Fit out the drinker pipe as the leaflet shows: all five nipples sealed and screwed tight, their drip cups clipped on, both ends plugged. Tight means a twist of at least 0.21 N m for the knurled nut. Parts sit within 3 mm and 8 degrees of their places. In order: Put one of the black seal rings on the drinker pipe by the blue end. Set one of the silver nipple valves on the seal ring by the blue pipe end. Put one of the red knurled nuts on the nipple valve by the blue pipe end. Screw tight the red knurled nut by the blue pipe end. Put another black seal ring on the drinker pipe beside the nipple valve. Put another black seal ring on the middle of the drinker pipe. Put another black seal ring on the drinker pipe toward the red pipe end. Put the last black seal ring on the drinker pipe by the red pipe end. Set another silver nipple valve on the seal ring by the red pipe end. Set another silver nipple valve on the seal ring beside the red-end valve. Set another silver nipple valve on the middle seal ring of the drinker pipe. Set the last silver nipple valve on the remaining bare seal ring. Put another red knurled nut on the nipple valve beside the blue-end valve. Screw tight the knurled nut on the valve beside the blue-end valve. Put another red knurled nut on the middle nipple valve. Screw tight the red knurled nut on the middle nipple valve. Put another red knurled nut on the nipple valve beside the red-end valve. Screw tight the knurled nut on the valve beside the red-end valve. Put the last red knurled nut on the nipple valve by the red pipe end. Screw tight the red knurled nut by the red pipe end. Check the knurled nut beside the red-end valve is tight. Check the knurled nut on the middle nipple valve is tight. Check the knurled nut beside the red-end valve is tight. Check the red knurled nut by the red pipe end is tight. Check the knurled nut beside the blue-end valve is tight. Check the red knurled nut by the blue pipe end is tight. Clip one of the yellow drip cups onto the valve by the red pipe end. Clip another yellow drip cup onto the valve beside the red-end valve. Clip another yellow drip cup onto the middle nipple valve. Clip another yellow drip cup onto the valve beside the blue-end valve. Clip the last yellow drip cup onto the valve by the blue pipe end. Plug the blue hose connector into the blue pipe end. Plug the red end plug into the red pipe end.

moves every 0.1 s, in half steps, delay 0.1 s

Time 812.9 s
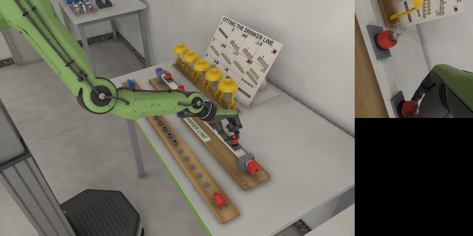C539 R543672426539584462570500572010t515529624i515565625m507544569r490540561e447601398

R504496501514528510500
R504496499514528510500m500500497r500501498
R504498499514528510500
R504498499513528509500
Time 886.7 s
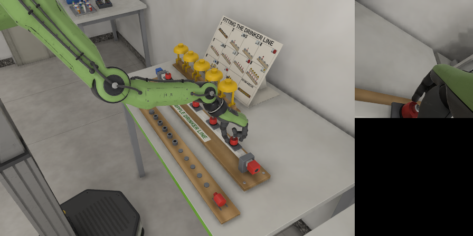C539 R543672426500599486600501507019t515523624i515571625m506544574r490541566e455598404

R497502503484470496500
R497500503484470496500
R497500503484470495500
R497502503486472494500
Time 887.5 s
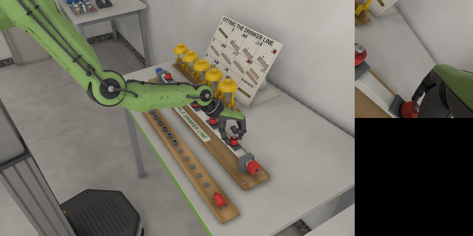C539 R543672426515593468590501545019t515523624i515571625m506544574r490541566e452599402

R500500500500500500500
hold
Rt501504500i500497500
hold
Rt500504500
Rt500503500i500497500
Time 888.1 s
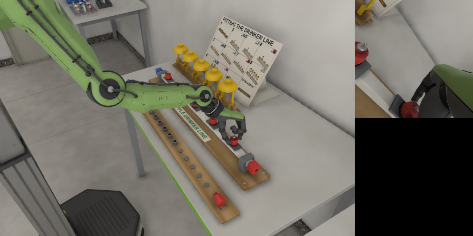C539 R543673426516593468589501546016t515526624i515569625m506544574r490541566e452599402

Rt500498500i500497500
Ri500497500
Ri500497500
Ri500496500
Ri500501500
Rt501507499i501494498m500500499r500500499
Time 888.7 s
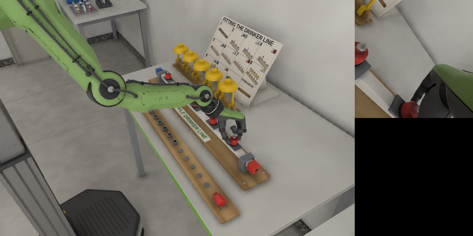C539 R543672426516593468589500546015t515524624i515565625m506544574r490541566e452599402

R498500501t501514497i502487496m500500497r500500497
Rt501518495i502483494
Ri502484495m500500497r500500497
Ri502484495m500500497r500500497
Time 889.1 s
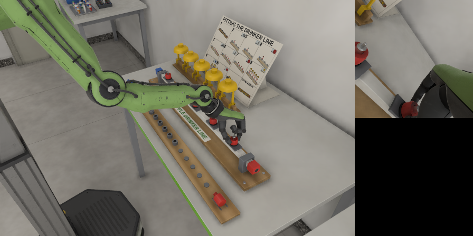C539 R543673426516593468589501546011t515528624i515564625m506544571r490541563e452599402

R500498500503504501500m500500497
R500498500507512502500i503483495m500500497r500501497
R502498499510520505500m500500497
R502496499513526507500
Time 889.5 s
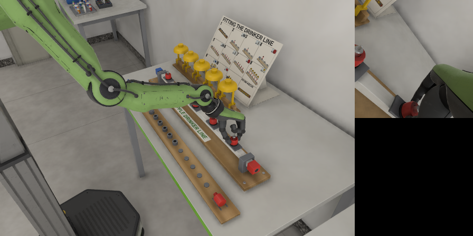C539 R543673426513594470591500541011t514528624i515564625m506544568r490541559e452599403

R502498499514528506500m500500497r500501497
R501498497516528504500
R501498497516528504500
R501498497516528504500t504516495m500501498r500501499
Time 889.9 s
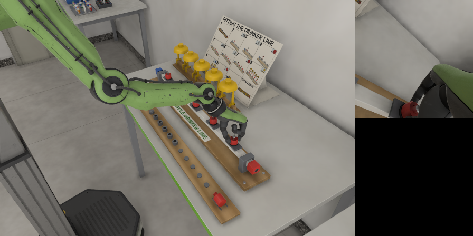C539 R543673426505597478597500522011t514528624i516564625m506544564r490542556e454598404

R499498498516528504500
R499496498515528502500
R499496498517528501500
R499498498516528499500
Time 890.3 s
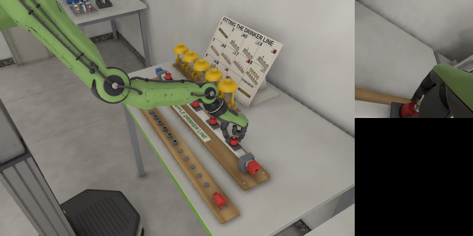C539 R543672426500599489600501502012t515528624i516564625m506545563r490543556e455598404

R499498498518526499500
R499498498518526497500
R499498498518526497500
R499498498518526497500
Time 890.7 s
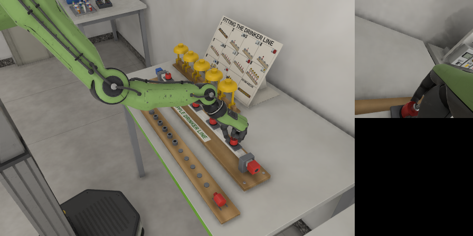C539 R543673426500600502599500483012t515528624i516563625m506545563r490543556e455598403

R499498498520526496500
R497500499521524494500
R497500499520522492500
R497500497522520491500
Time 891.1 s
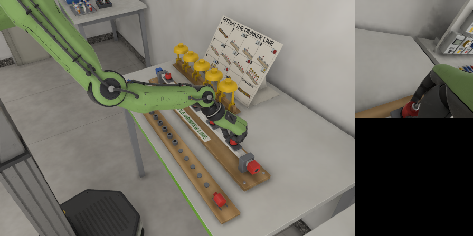C539 R543673426505599515594500466012t514528623i516563625m506545563r490543556e453598401

R497500497524520490500
R497500497526516488500
R497500497524512489500
R497500497522508489500
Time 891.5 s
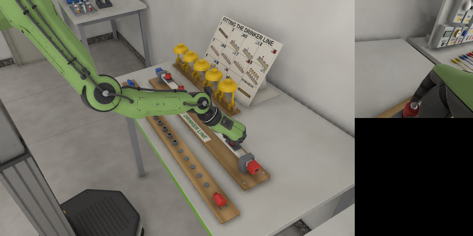C539 R543673425516594531589500455012t514528623i516563625m506545563r490543556e450599397

R497500499517506493500
hold
Rt505517496
R498500501500500500500
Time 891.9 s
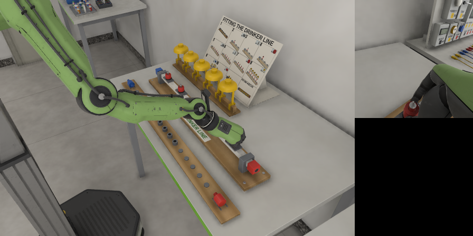C539 R543673425521590538587500452012t514528623i516563625m506545563r490543556e448600394

hold
Rt502508498i501492498
Rt499500500i500499500
Rt499498500i500501500
Rt499497500i500502500
R500500500t500496500i500503500
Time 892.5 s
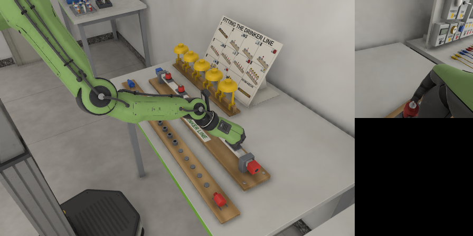C539 R543673425521590538588500452015t514526624i516565626m506545563r490543556e448600394

Rt500495500i500507500m500499503r500499502
Rm500499506r500499505
Rr500499505
Rt501499500m500500506r500499505
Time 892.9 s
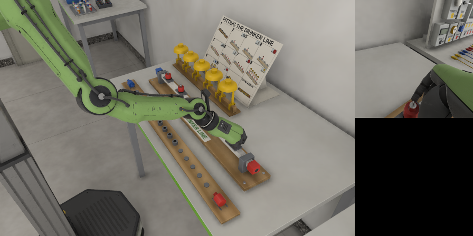C539 R543673425521590538587500452022t514521624i516572626m506544567r490542559e448600394

Rm500500505r500499505
Rm500500505r500499504
Rr500499503
Ri499500500
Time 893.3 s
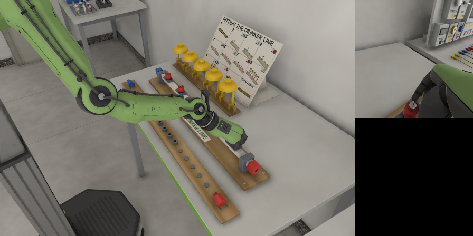C539 R543673425521590538587500452023t515521624i516573626m506544574r490541565e448600394

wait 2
R501496502496498501500
R501492502491498505500
R501488504486496509500
R502484506480494510500
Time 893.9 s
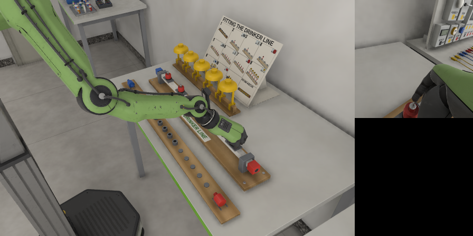C539 R543672425519592535588500452023t515521624i515573626m506544574r490540566e448600394

R502476508478492511500
R502472506474490512500
R501470504474486512500
R503474503474482510500
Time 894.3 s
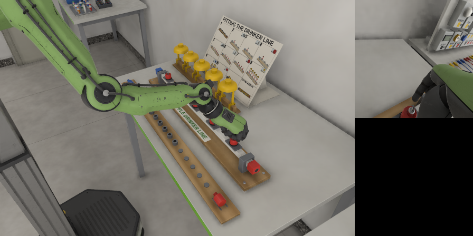C539 R543667426509598520591500458023t515521624i515573626m506544574r490540566e451599396

R501482504476478510500
R502490506478474509500
R502494506479474506500
R501494504480472504500
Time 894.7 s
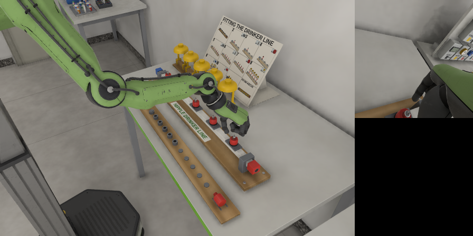C539 R543664426501600504596500473023t515521624i515573626m506544574r490540566e453598398

R499492504482472503500
R499494504482472503500
R499494504482472501500
R499494504482472501500
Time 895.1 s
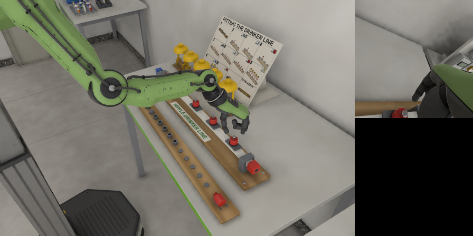C539 R543663426499600491600500493023t515521624i515573626m506544574r490540566e454597400

R499494504483470499500
R499494504483472499500
R499494503485474498500
R499492503487476498500
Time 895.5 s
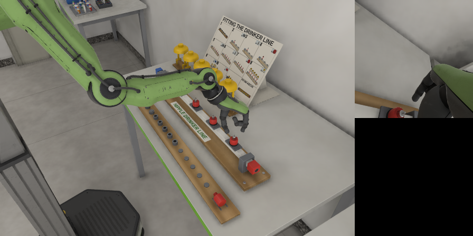C539 R543661426502598478599501513023t515521624i515573626m506544574r490540566e454598399

R499494503489478497500
R499496503491484499500
R498498501496490499500
R498500501
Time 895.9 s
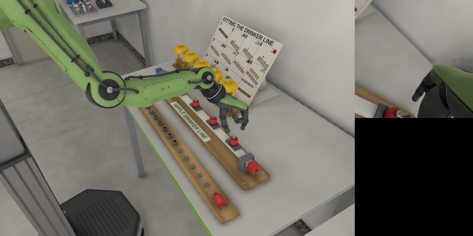C539 R543660426507596472596501527023t515521624i515573626m506544574r490540566e453598399

R500500500500500500500
hold
hold
Rt500496501i501505501m499500504
R498500501t500487502i502514502m499504522
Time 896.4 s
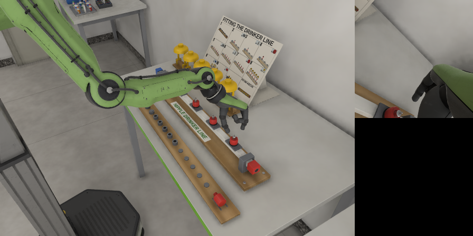C539 R543660426507596472596501527023t515521624i515573626m506544574r490540566e453598399

Rt500476501i505524500m498526543
Rt500473498i506526497m499551543
Rt500481497i506517497m500554526
Ri504508498m502534506
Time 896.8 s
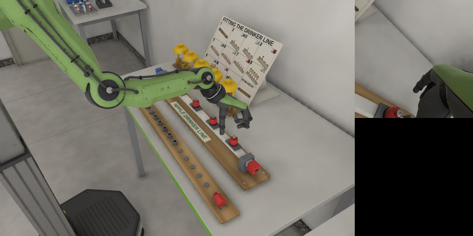C539 R543660426507596472596501527071t515497625i520598626m504569618r490540566e453598398

Rm502516500
hold
hold
Rm500501500
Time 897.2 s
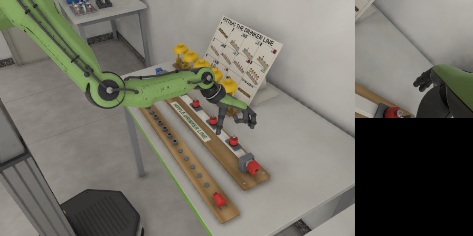C539 R543660426507596472596501527096t515488623i523605624m506606625r490540566e453598398

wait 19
Rt500503501i500499501m500499500
R500508500t500514501i500487501m500491500
R500518500t500516501i500484501m500488500
R501524502503500501500t500512500i500488500m500488500
R501524502t500511500i500489500m500488500
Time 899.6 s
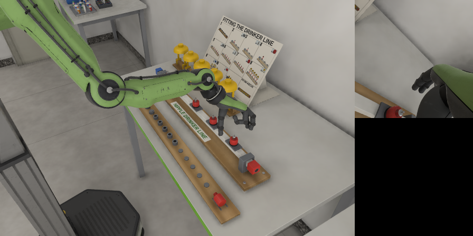C539 R543662426507596472596501527080t515500625i523593626m506598625r490540566e453598399

R500526500502500499500t500513500i500488500m500488500
R497526499502500499500t500513500i500488500m500488500
R498528501504500501500t500510500i500494500m500488500
R498526501t500502500i500495500m500495500
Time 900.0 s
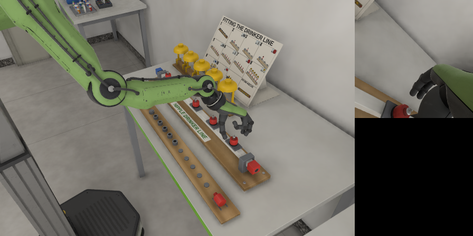C539 R543667426507596474596501527051t515515625i523579625m506583625r490540566e453598401

R498524501t500502500i500496500m500495500
R498520501502500499500i500498500m500498500
R500512500502500499500t500508499i500496500m500495499r500500498
Rt500502500i500498500m500498500r500500501
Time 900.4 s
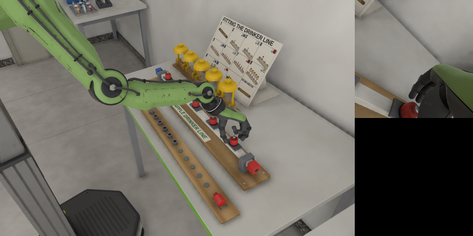C539 R542672426506597476596501527040t515519625i523574625m506575625r490540566e454599403

Rt500499500i501500500r500500501
Ri500502500m500501500
Rt500504500i500495500m500496500
Rt500505500i500495500m500495500
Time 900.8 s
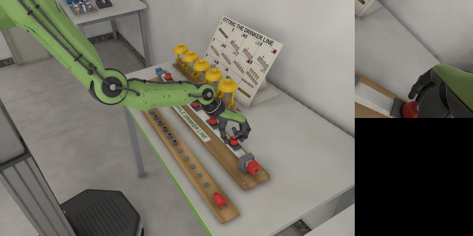C539 R543673426506597476596500527037t515521624i524573625m506573625r490540566e454599403

Rt500505500i500495500m500495500
Rt500504500i500495500m500495500
Rt500504500i500495500m500495500
Rt500504500i500494500m500495500
